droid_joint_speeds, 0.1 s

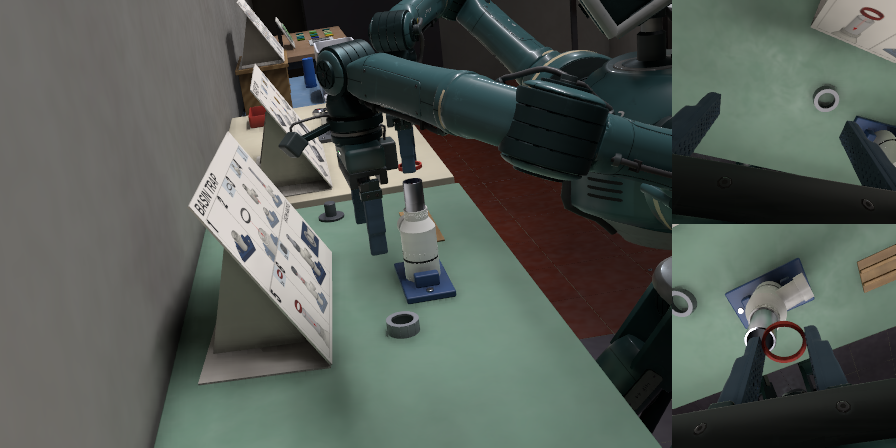R joints -32 137 57 117 -50 84 74, 350 -180 206, -1 -1 -100, -25 -97 1, 38. L joints 116 26 -95 88 -67 98 -118, 462 93 206, 0 0 -100, 0 -100 0, 110. Torso joints 305. Base. Camera 580 1056 569, -7 -94 -34, -98 13 -15

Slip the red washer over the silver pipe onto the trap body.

[-0.11, 0.20, 0.08, -0.05, 0.01, -0.11, 0.12, 0.73, -0.01, 0.01, -0.01, 0.01, -0.01, -0.01, -0.01, 0.00, 0.005, 0.000, 0.000, 0.00]
